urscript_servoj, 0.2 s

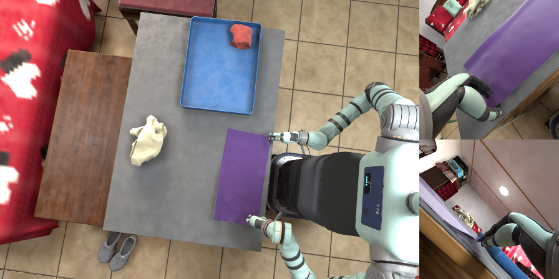R joints -10 38 -44 119 -67 -59 117, 370 -191 828, 79 -1 -61, 61 0 79, 0, tips 11 36 105, 17 39 104, 3 39 106. L joints 23 33 -33 123 65 -123 93, 383 154 829, -26 0 -97, -97 0 26, 32, tips 13 -17 104, 18 -62 106, 3 -62 105. Torso joints 260. Base. Camera 607 -7 2034, 2 -12 -99, -99 -13 0
servoj([-0.1696, 0.6580, -0.7710, 2.0845, -1.1742, -1.0211, 2.0414]) # right
rq_move(255) # right
set_thumb([0.011, 0.036, 0.105]) # right
set_index([0.017, 0.039, 0.104]) # right
set_middle([0.003, 0.039, 0.106]) # right
servoj([0.4025, 0.5707, -0.5792, 2.1531, 1.1295, -2.1495, 1.6147]) # left
rq_move(153) # left
set_thumb([0.013, -0.017, 0.104]) # left
set_index([0.018, -0.062, 0.106]) # left
set_middle([0.003, -0.062, 0.105]) # left
set_torso([0.260])
set_base([0.000, 0.000, 0.0000])

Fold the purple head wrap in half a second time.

servoj([-0.1705, 0.6575, -0.7720, 2.0791, -1.1883, -1.0228, 2.0563]) # right
rq_move(254) # right
set_thumb([0.014, 0.050, 0.101]) # right
set_index([0.017, 0.032, 0.101]) # right
set_middle([0.004, 0.035, 0.103]) # right
servoj([0.3945, 0.5898, -0.5634, 2.1569, 1.1370, -2.1365, 1.5968]) # left
set_thumb([0.013, -0.017, 0.105]) # left
